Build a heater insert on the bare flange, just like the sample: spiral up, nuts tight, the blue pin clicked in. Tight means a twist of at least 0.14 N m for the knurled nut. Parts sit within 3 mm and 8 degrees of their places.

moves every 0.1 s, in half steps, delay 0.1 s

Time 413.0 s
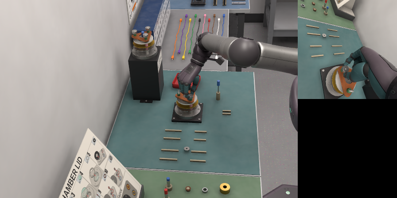C537 R523765609500600500421500439006t509532625i519561625m507545569r490542562l479541556e564681551

hold
Rt505499500i499502500
Rt503496500i499505500
hold
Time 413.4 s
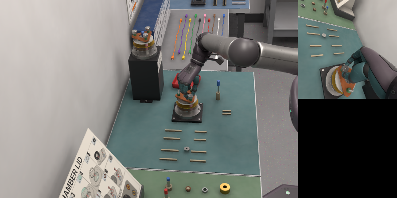C537 R523765609500600500421500439010t514529625i515564625m507545569r490542562l479541556e564681551

Rt497498500i504503500
Rt490502500i510499500
Rt485505500i513495500
Rt488507500i511493500
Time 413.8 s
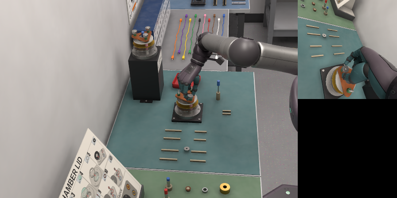C537 R523765609500600500421500439011t506529625i525565625m507545569r490542562l479541556e564681551

Rt495508499i504492499
Rt504510499i498491498
Rt508511499i494490498
Rt510506500
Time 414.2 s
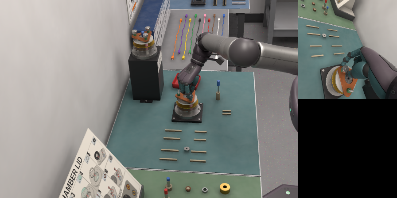C537 R523765609500600500421500439000t502537625i528557625m507545569r490542562l479541556e564681551

Ri495494498
Rt510506499
Rt510506498i495494497
Rt510507498i495494497
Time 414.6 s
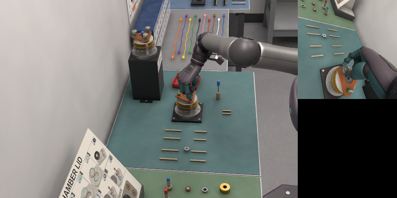C537 R523765609500600499421499439002t506535625i524559626m507545569r490542562l479541556e564681551

Rt510507498i495493497
Rt510509497i495493497
Rt510509497i496492497
hold
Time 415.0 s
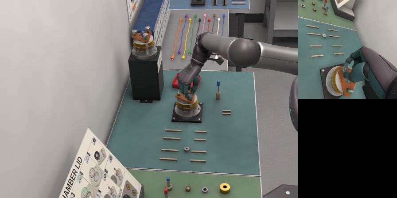C537 R523765609500600500421500439006t512532625i517561625m507545569r490542562l479541556e564681551

Rt504500500i498501500
Rt503497500i499504500
Rt502496500i499505500
Rt498497500i501504500
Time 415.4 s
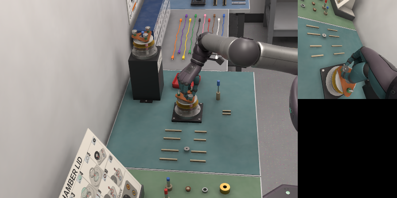C537 R523765609500600500421500439011t516529625i515565625m507545569r490542562l479541556e564681551

Rt492500500i507501500
Rt487504500i512497500
Rt487507500i513493500
Rt492508500i507493500
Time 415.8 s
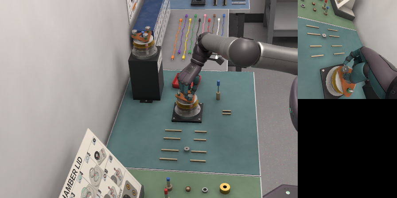C537 R523765609500600500421500439008t503530625i527563626m507545569r490542562l479541556e564681551

Rt500509499i500492499
Rt507510499i495490498
Rt509510499i495490497
Rt509505500i496494498
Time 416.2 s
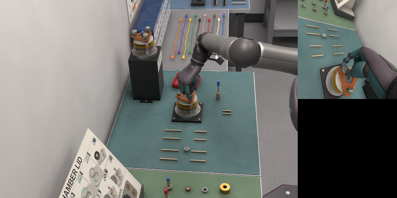C537 R523765609500600500421500439000t503538625i527556625m507545569r490542562l479541556e564681551

Ri496494498
Rt509505499i495495498
Rt511506498i495495497
Rt511506498i494494497
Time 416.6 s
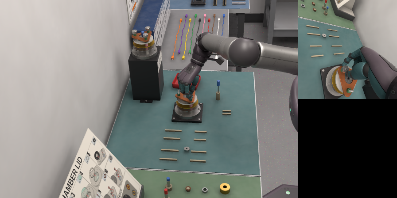C537 R523765609500600499421500439002t505535625i524559626m507545569r490542562l479541556e564681551

Rt512507497i495494497
Rt511509497i495493497
Rt510510497
hold
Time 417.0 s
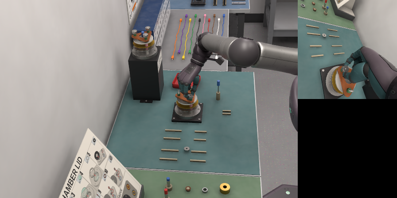C537 R523765609500600500421500439007t512531625i516561625m507545569r490542562l479541556e564681551

Rt504499500i499503500
Rt503496500i499505501
Rt501496500i500505500
Rt495498500i505503500
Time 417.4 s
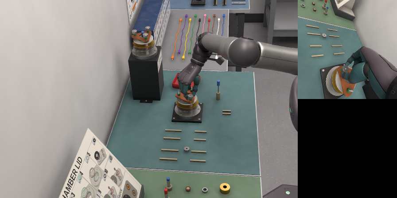C537 R523765609500600500421500439012t516528625i515566626m507545569r490542562l479541556e564681551

Rt488502500i510498500
Rt486506500i513494500
Rt490508500i510493500
Rt497509499i503492499
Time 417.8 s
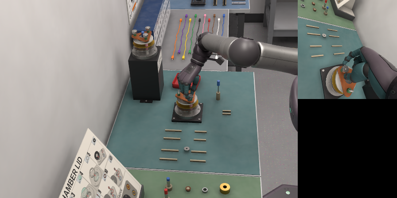C537 R523765609500600500421500439006t501532625i529561626m507545569r490542562l479541556e564681551

Rt505510499i497491498
Rt508510499i494490497
Rt509506500i495494498
hold
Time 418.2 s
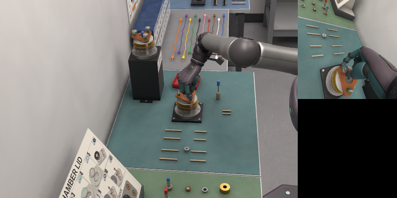C537 R523765609500600500421500439000t503537625i526557625m507545569r490542562l479541556e564681551

Rt509505499i496495498
Rt510506499i496495498
Rt511506498i495494497
Rt511507498i495494497
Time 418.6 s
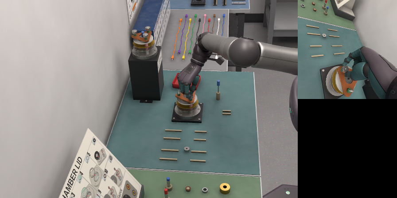C537 R523765609500600500421500439003t506534625i523559625m507545569r490542562l479541556e564681551

Rt511508497i495493497
Rt511509497i496492497
hold
Rt505500500i498502500
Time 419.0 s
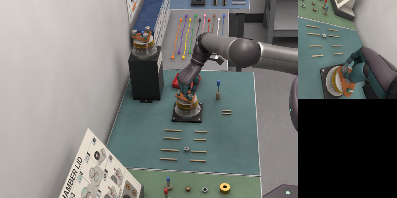C537 R523765609500600500421500439007t512531625i517561625m507545569r490542562l479541556e564681551

Rt503497500i498505500
Rt502497500i499505500
Rt498498500i503503500
Rt491501500i508500500
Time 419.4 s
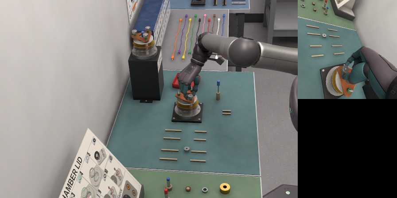C537 R523765609500600500421500439013t514528625i516566625m507545569r490542562l479541556e564681551

Rt487505500i512496500
Rt488507500i511494500
Rt495508500i506493500
Rt503509499i499491499
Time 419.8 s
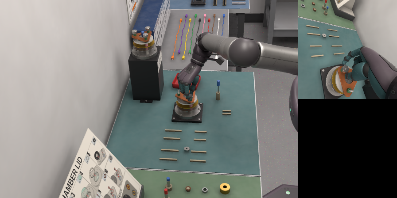C537 R523765609500600500421500439004t500533625i530561625m507545569r490542562l479541556e564681551

Rt508511499i495489498
Rt510507500i495492498
hold
Ri496494498
hold
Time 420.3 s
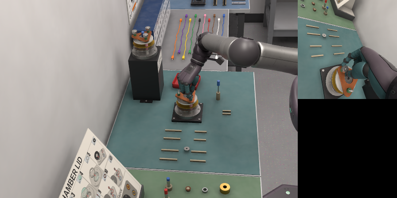C537 R523765609500600500421500439000t504536625i527557626m507545569r490542562l479541556e564681551

Rt508506499
hold
Ri497494497
Rt508507498i496494497
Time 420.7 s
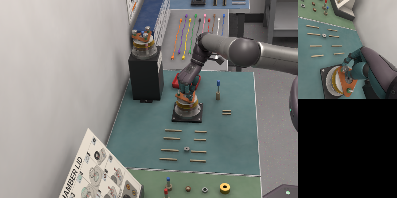C537 R523765609500600500421500439001t504535625i525558626m507545569r490542562l479541556e564681551

hold
Rt501500500i499501500
Rt500499500i502503500
Rt498497500i503504500
